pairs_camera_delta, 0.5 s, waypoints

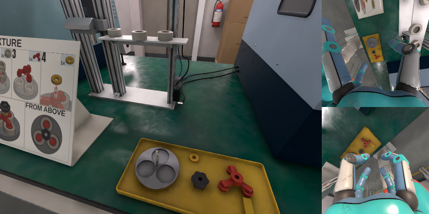R 220 -37 107, -1 81 59, -24 57 -79, 38, tips 0 -26 123, 26 0 123, 0 26 123, -26 0 123. L -101 -219 180, 0 81 59, -29 -56 78, 72, tips 0 47 124, 96 0 108, 0 -39 124, -96 0 108. Base. Head 12 36. Camera 330, 0 -81 -59

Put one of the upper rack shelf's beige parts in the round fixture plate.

R: position x=+0 y=+0 z=+0 grip=+1 index index_x=+0 index_y=+0 index_z=+0 middle middle_x=+0 middle_y=+0 middle_z=+0 ring ring_x=+0 ring_y=+0 ring_z=+0 | L: position x=+1 y=-58 z=+13 rotation rx=-0.3 ry=-16.7 rz=-11.9 grip=-31 thumb thumb_x=+0 thumb_y=-15 thumb_z=-1 index index_x=-1 index_y=+0 index_z=+1 middle middle_x=+0 middle_y=+14 middle_z=-3 ring ring_x=+1 ring_y=+0 ring_z=+1 | base forward=+0 left=+0 turn_left=+0.0
